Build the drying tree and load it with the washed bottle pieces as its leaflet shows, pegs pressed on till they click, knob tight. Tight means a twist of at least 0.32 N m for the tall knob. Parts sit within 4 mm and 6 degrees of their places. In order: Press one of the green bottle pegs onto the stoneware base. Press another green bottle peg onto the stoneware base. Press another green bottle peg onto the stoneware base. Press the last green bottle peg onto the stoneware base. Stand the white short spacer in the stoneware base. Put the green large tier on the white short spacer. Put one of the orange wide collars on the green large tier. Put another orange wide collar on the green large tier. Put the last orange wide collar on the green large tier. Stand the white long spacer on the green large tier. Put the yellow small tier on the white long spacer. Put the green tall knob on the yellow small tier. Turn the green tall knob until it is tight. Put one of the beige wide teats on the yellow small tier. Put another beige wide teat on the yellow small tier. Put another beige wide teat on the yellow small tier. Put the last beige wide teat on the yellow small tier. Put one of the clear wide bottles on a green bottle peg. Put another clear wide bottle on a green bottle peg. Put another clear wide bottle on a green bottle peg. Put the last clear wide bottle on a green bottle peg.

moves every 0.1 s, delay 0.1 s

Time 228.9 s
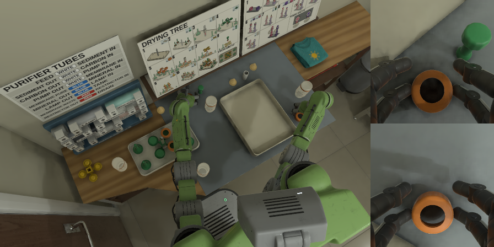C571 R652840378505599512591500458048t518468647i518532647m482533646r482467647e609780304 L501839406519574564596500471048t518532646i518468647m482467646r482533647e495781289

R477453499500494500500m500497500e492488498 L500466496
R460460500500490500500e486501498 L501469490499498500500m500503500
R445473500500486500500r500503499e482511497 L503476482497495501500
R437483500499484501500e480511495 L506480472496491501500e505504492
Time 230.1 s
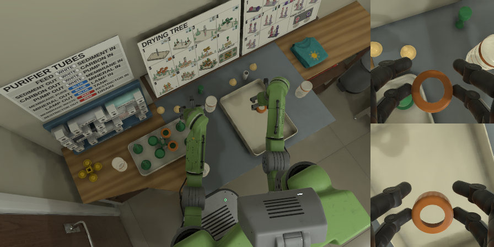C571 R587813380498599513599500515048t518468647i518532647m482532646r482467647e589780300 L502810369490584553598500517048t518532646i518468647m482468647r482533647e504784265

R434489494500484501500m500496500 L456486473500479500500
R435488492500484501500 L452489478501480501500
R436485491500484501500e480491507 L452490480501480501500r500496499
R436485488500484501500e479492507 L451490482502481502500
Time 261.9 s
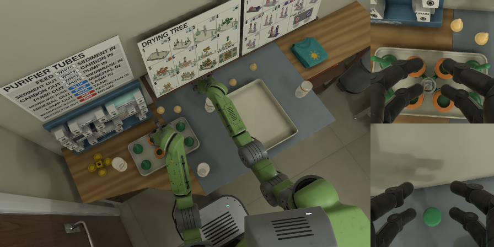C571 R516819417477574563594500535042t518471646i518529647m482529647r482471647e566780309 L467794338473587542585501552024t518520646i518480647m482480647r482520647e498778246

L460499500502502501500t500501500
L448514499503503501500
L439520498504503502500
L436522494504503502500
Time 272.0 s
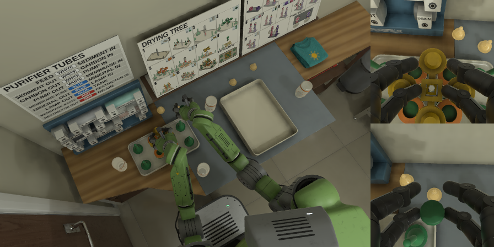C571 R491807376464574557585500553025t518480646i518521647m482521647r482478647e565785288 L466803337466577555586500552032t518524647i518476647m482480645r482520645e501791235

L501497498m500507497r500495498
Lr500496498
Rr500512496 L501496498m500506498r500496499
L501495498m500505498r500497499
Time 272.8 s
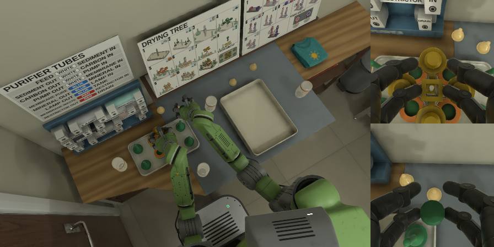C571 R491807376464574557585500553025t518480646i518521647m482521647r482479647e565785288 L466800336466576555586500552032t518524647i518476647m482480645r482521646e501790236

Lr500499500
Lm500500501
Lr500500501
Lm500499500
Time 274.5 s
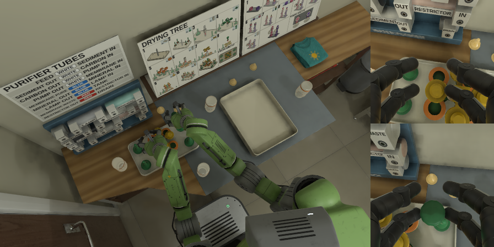C571 R479786355459574554579500561025t518480646i518521647m482521646r482479647e559777282 L449794327459577549577500564033t518524647i518476647m482476646r482524646e497787234

R472476457499494500500 L446517468500485501500
R476484463500494500500m500486496 L450517472500486501500
R483500475500496500500r500514496 L460513478500488501500
R491513486 L472508484500492501500
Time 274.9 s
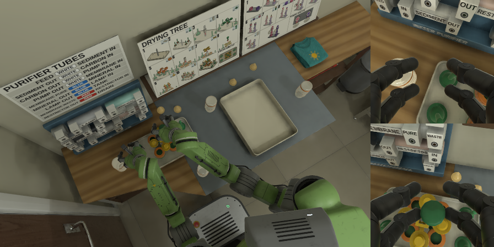C571 R468778339455574550574500567025t518480646i518521647m482521646r482479646e554773279 L429800315451577541564500576033t518524647i518476647m482476646r482524646e494789232

R497514494499499500500 L486504491
L496500497500498501500
hold
hold
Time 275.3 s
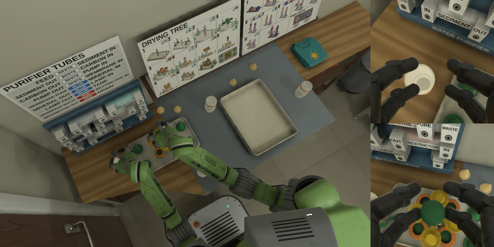C571 R465783336454575549573500568025t518480646i518521647m482521647r482479647e554775277 L421803311448577537558500581033t518524647i518476647m482476646r482524646e493790231

hold
Rm500485495
L502499500
hold
hold
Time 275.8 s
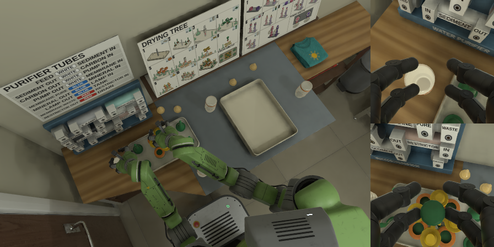C571 R465783336454574549573500568025t518480646i518521647m482521647r482479647e554775277 L421803311448577537558500581033t518524647i518476647m482476646r482524646e493790231

Rr500514495
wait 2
R502504499
R503509498
R503512499m500484495
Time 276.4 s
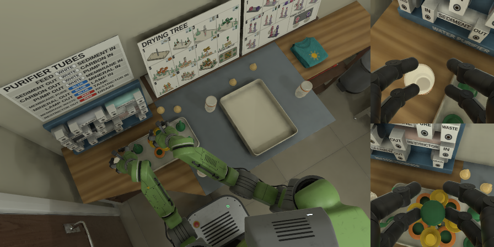C571 R465784336454574549573500568025t518480646i518521647m482521647r482479647e554775277 L421803311448577537558500581033t518524647i518476647m482476646r482524646e493790231

R502511499
hold
hold
R501503500 L501499500
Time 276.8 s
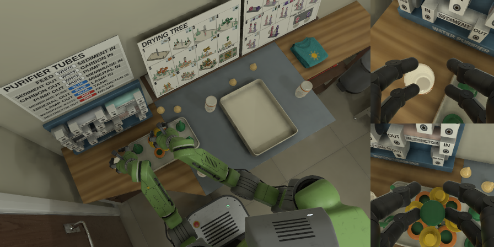C571 R466786335454574549573500568025t518480646i518521647m482521646r482479646e556777276 L421803311447577537558500581033t518524647i518476647m482476646r482524646e493790231

R501503500
R501502500r500515496
R502498499
R502495499
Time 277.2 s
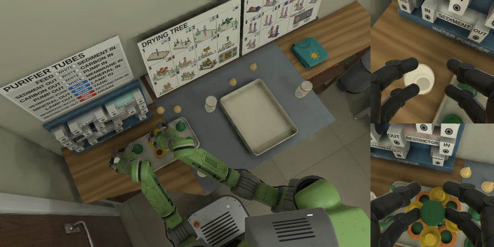C571 R466786335454574549573500568025t518480646i518521647m482521646r482479647e556777276 L421803311447577537558500581033t518524647i518476647m482476646r482524646e493790231

R501494501r500515495
R501496503
R501501502r500516495
R501504500
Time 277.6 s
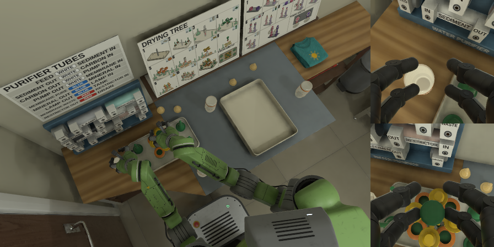C571 R466785336454575549573500568025t518480646i518521647m482521646r482479647e555776277 L421803311448577537558500581033t518524647i518476647m482476646r482524646e493790231

R501506499m500484496
R502506499
Rr500516495
Rr500516494
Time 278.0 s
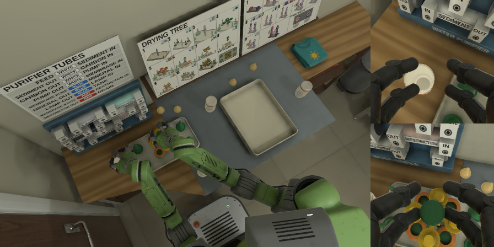C571 R466786336454574549573500568025t518480646i518521647m482521647r482479647e556777277 L421802311447577537558500581033t518524647i518476647m482476646r482524646e493790231

hold
Rm500485495
hold
hold
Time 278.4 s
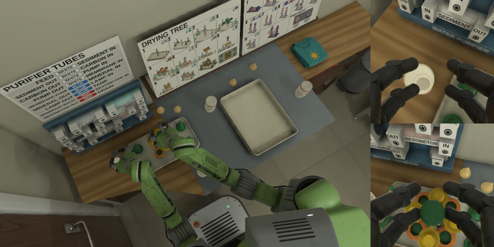C571 R466787336454574549573500568025t518480646i518521647m482521647r482479646e556777277 L421803311447577537558500581033t518524647i518476647m482476646r482524646e493790231

R501500500
R501496500
R501495500r500517494
hold
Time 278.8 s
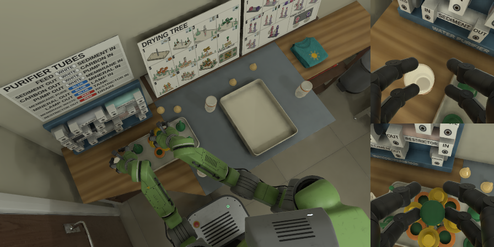C571 R466786336454575549573500568025t518480646i518521647m482521647r482479646e555776277 L421803311448577537558501581033t518524647i518476647m482476646r482524646e493790231

R502500498
R502503498
R502505498
R501505499
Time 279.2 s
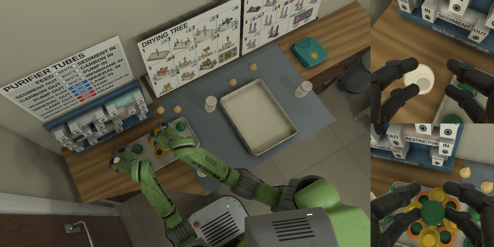C571 R466786336454574549573500568025t518480646i518521647m482521647r482479646e556777277 L421803311447577537558500581033t518524647i518476647m482476646r482524646e493790231

R501505500
Rm500485494r500517495
hold
hold
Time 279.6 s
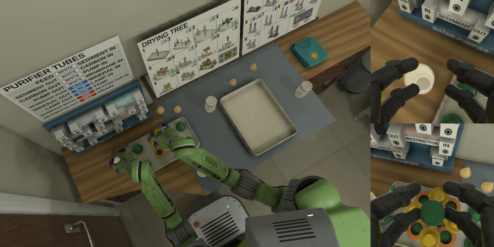C571 R466787336454574549573500568025t518480646i518521647m482521646r482479646e556777277 L421803311447577537558500581033t518524647i518476647m482476646r482524646e493790231

R501499500
R502494500
R500494502
R499496503
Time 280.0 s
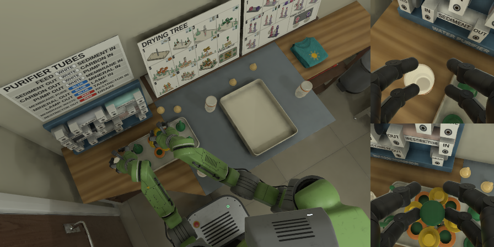C571 R466785336454575549573500568025t518480646i518521647m482521646r482479647e555776277 L421803311448577537558501581033t518524647i518476647m482476646r482524646e493790231

R500500501m500485496
R502503500
R502505499
R502505499r500517494
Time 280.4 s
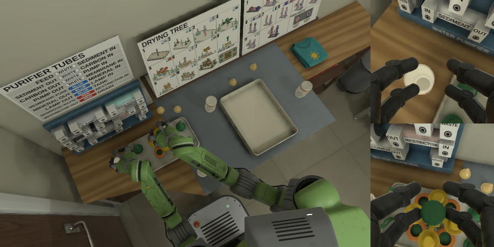C571 R465786337454574549573500568025t518480646i518521647m482522647r482480647e555776277 L421803311448577537558500581033t518524647i518476647m482476646r482524646e493790231

R501504499m500483495
hold
hold
R501498499
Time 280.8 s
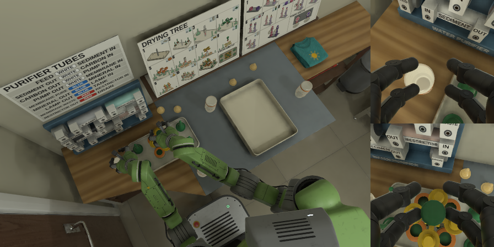C571 R465787337454574549573500568025t518480646i518521647m482522647r482480647e555777277 L421803311447577537558500581033t518524647i518476647m482476646r482524646e493790231

R501494499
R502493499r500516494
R504495499m500482494
R504500499
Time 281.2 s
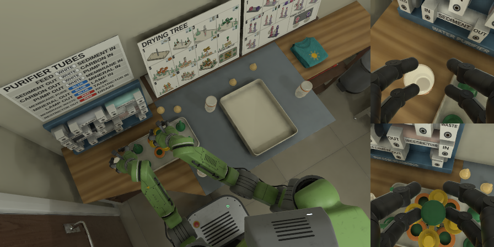C571 R465785337454575549573500568025t518480646i518521647m482522647r482480647e555776277 L421803311448577537558500581033t518524647i518476647m482476646r482524646e493790231

R503504500
R502506501
R502506501
Rr500515495
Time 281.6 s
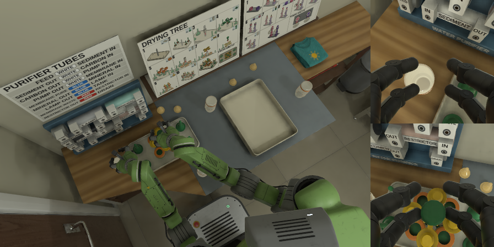C571 R466787337454574549573500568025t518480646i518521647m482522647r482480647e556777277 L421803311447577537558500581033t518524647i518476647m482476646r482524646e493790231

R502501499
Rm500481493
hold
hold
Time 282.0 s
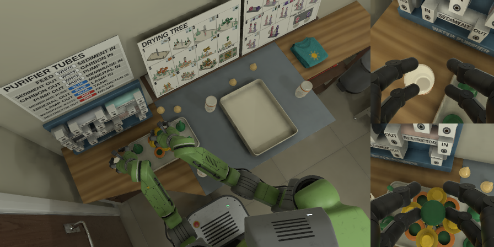C571 R466787337454574549573500568025t518480646i518521647m482521647r482479647e556777277 L421803311448577537558500581033t518524647i518476647m482476646r482524646e493790231

Rt500496500i500503500m500485494r500512495
Rt500491500i500509500m500491495r500506496
Rt500491500i500509500m500494495r500504496
Rm500496496r500503497
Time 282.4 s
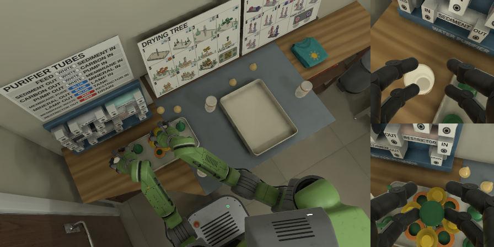C571 R466788337454574549573500568036t518473646i518526647m482520645r482477646e556777277 L421803311448577537558500581033t518524647i518476647m482476646r482524646e493790231

Rm500498498r500503498
Rm500500499r500502499
Rm500501500r500501499
Rm500502501r500499500
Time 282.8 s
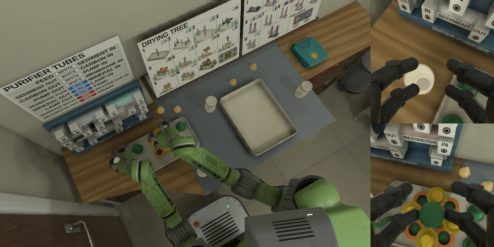C571 R466788337454574549573500568044t518470646i518530647m482522644r482477644e556777277 L421803311448577537558500581033t518524647i518476647m482476646r482524646e493790231

Rm500503502r500498501
Rm500504502r500497502
Rm500505502r500495502
Rm500505501
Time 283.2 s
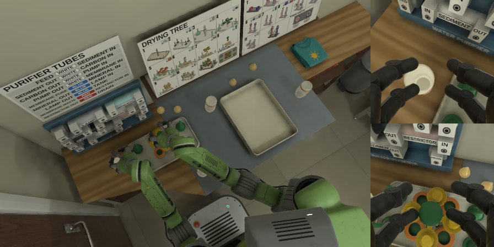C571 R466788337454574549573500568044t518470646i518530647m482526646r482474646e556777277 L421803311448577537558500581033t518524647i518476647m482476646r482524646e493790231

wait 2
Rr500499500
hold
R501497499
R500486499
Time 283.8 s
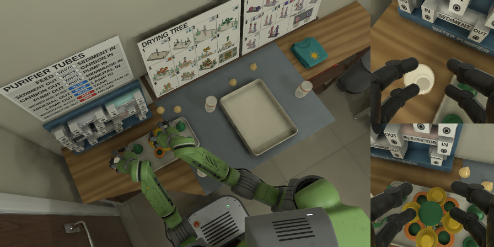C571 R466788337454574549573500568044t518470646i518530647m482530646r482470646e556777277 L421803311448577537558500581033t518524647i518476647m482476646r482524646e493790231

R500473500500499500500
R502466501500495500500
R504468503500490499500
R506480505499483498500
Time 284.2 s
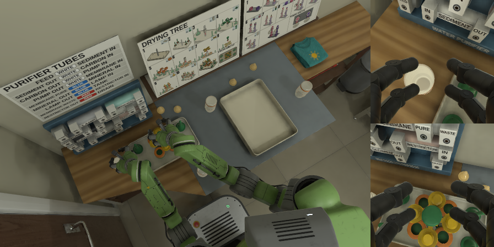C571 R466779337453574547571500570044t518470646i518530647m482530646r482470646e554773278 L421803311448577537558500581033t518524647i518476647m482476646r482524646e493790231

R508492507498477498500e504496518
R510501510497470497500
R512503512498466496500
R512502512498464496500
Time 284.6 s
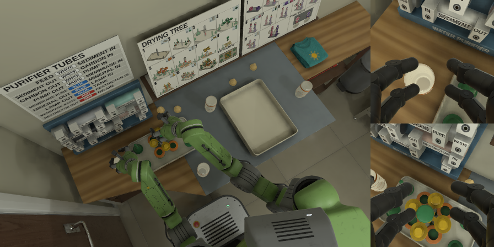C571 R468775339444577530546500589044t518470646i518530647m482530646r482470646e556770285 L421803311448577537558500581033t518524647i518476647m482476646r482524646e493790231

R511503511499464495500
R509502510499464495500
R508501510500465495500
R508501510500466496500
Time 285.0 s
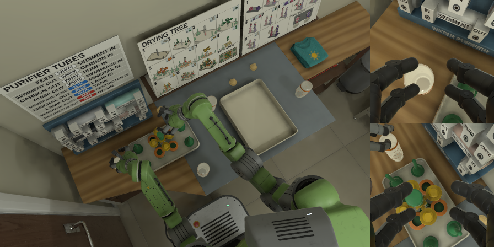C571 R472776344443582495490500600044t518470646i518530647m482530646r482470646e555760300 L421803311447577537558501581033t518524647i518476647m482476646r482524646e493790231

R507501509501469496500
R506500506501476497500
R505499504501484498500
R504499501501492499500
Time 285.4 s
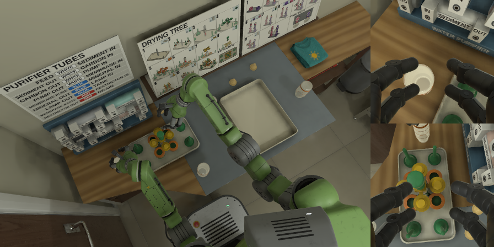C571 R475777347453585476455500589044t518470646i518530647m482530646r482470646e551752307 L421803311447577537558501581033t518524647i518476647m482476646r482524646e493790231

hold
hold
R501499499500500500500
hold
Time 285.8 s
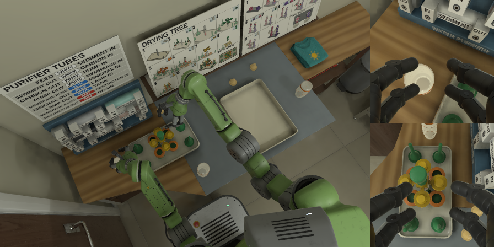C571 R475777347455585473448500586044t518470646i518530647m482530646r482470646e551750309 L421803311447577537558500581033t518524647i518476647m482476646r482524646e493790231

hold
hold
B498497506
B496490517
